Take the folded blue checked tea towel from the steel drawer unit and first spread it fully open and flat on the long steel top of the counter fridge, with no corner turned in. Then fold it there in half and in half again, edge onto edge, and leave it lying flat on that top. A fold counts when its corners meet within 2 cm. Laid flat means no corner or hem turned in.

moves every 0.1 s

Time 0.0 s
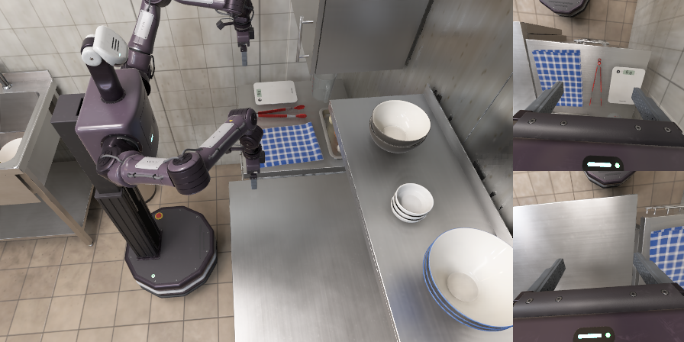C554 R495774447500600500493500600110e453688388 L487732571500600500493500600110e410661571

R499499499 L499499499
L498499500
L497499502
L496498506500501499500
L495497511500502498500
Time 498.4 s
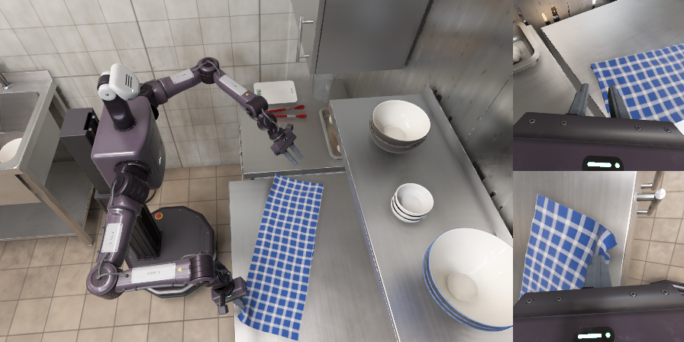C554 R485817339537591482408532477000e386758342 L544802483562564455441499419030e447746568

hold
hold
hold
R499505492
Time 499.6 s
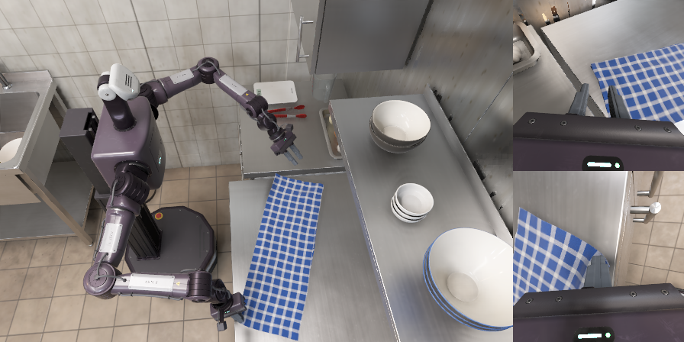C554 R483827329537591482408532476000e383758342 L544802483562564455441499419030e447746568

R495501493
R497500494
R498498496
R498493499
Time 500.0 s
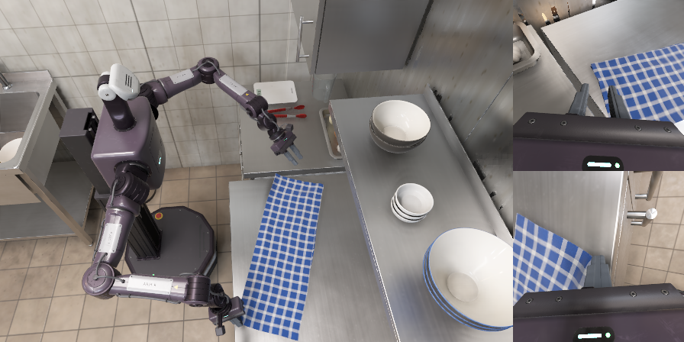C554 R482827326537591482408532477000e382759343 L544802483562564455441499419030e447746568

R499488502
R503483509
R507480516
R509480524
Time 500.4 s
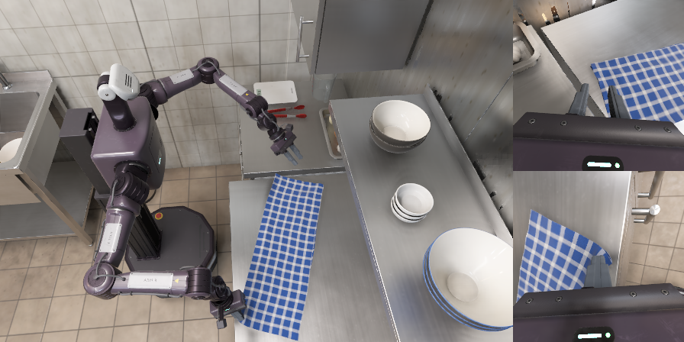C554 R484819331537591482408532477000e384758342 L544802483562564455441499419030e447746568

R510482527
R506489518
hold
hold
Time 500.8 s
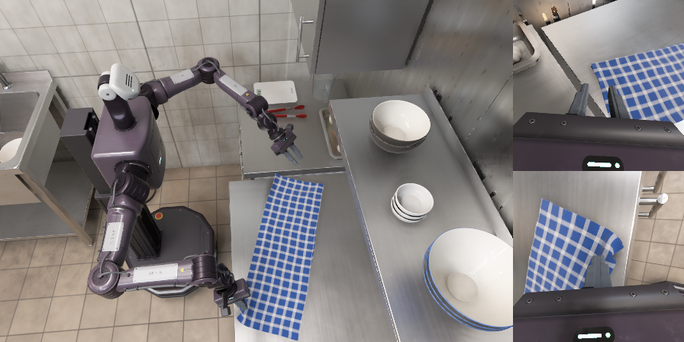C554 R487816337537591482408532476000e388755342 L544802483562564455441499419030e447746568

hold
R498506494
R498513488e501504501
R497516486
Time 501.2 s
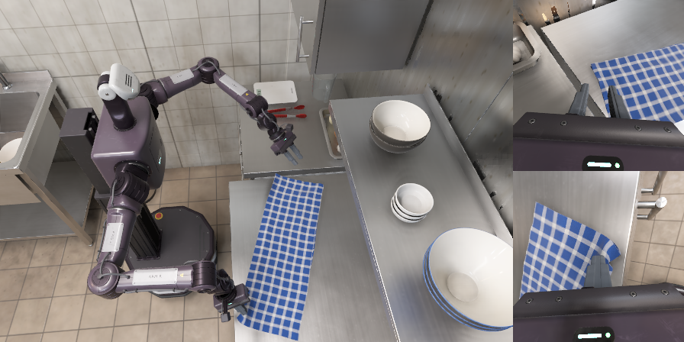C554 R486820333537591482408532477000e387757342 L544802483562564455441499419030e447746568

R497514487
R496509492
hold
hold
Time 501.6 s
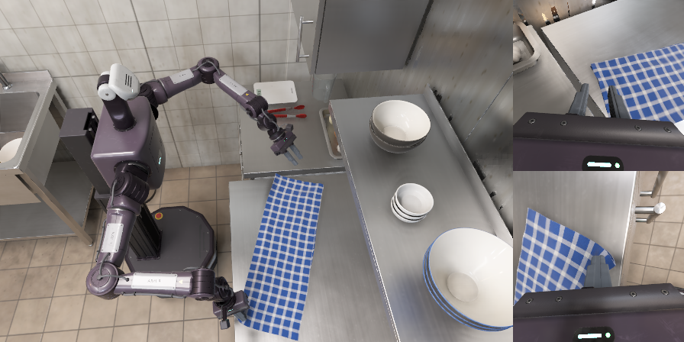C554 R486823330537591482408532476000e386757342 L544802483562564455441499419030e447746568

hold
R499499501
R499501501
R499504501
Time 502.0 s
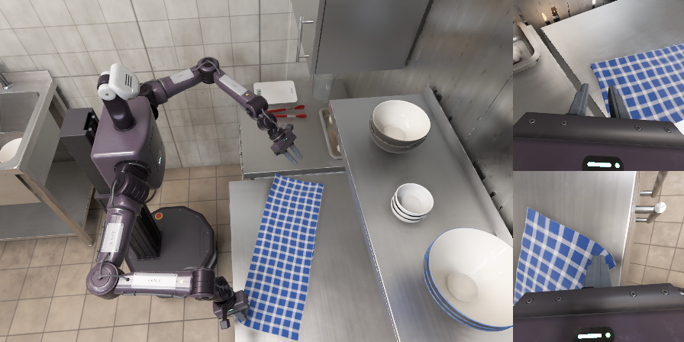C554 R486824330537591482408532477000e386757342 L544802483562564455441499419030e447746568

R499505501
R499504501
R499504501
R499504501
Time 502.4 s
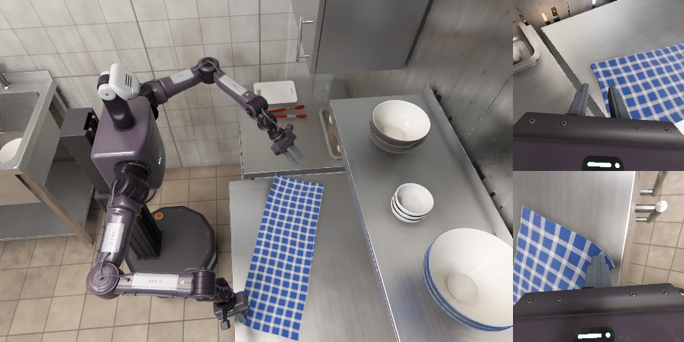C554 R486827330537591482408532477000e386757342 L544802483562564455441499419030e447746568

R499504501
R499504500
R498503498
R499499501
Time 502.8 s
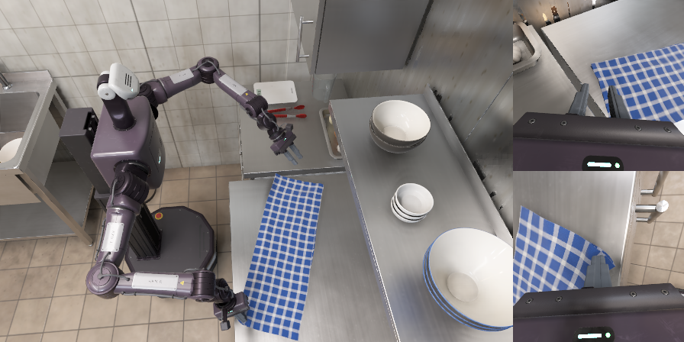C554 R486827330537591482408533476000e386757342 L543802484562564455441499419030e447746568

hold
hold
hold
hold
hold
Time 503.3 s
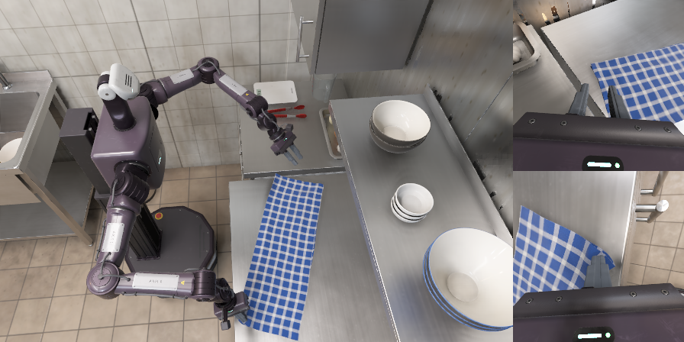C554 R486827330537591482408532477000e386757342 L544802483562564455441499419030e447746568

R497499496
R495499493
R496499495
hold
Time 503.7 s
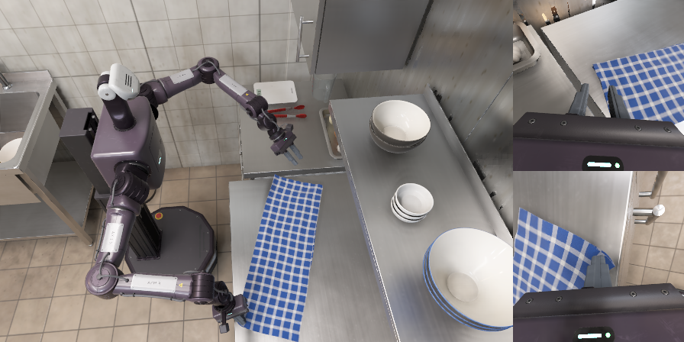C554 R485827328537591482408532476000e385757342 L544802483562564455441499419030e447746568

hold
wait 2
R498500497
R497500495
R498500496
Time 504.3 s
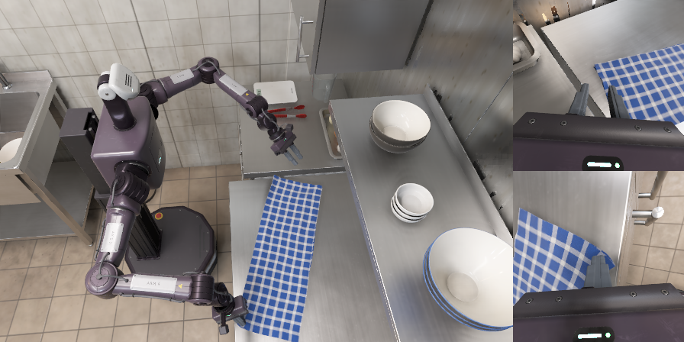C554 R485827327537591482408532477000e385757342 L544802483562564455441499419030e447746568

hold
hold
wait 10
R499498501
R499490501
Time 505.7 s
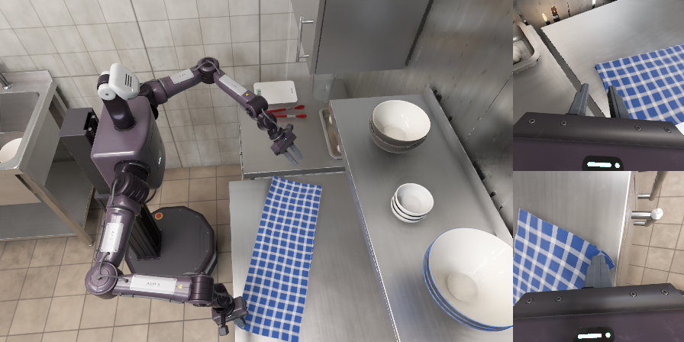C554 R484827326537591482408532477000e385757342 L544802483562564455441499419030e447746568

R499481502
R501476510
R504477519
R506483525
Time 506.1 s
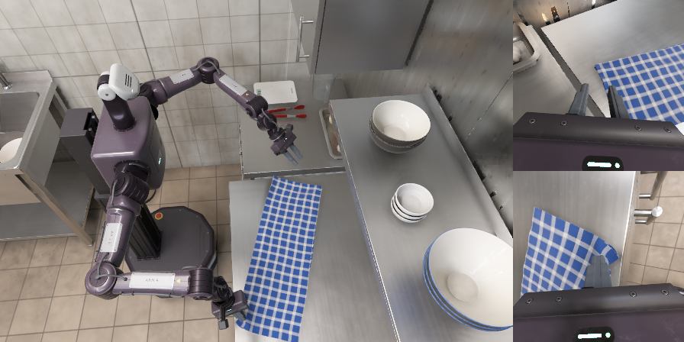C554 R485818330537591482408532477000e386756342 L544802483562564455441499419030e447746568

R506491526
R503496516
hold
R498499501
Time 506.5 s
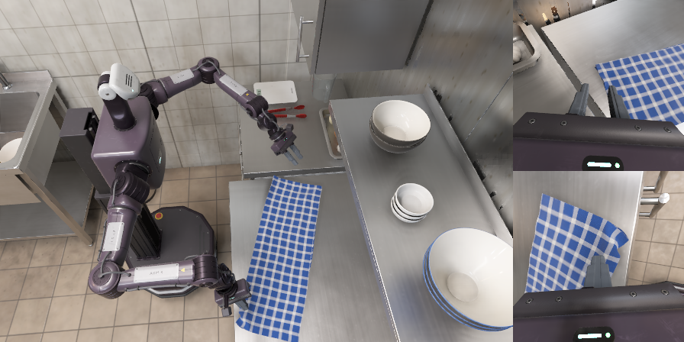C554 R487816337537591482408532477000e388755342 L544802483562564455441499419030e447746568

hold
hold
hold
R499500499 L488501481500498500504
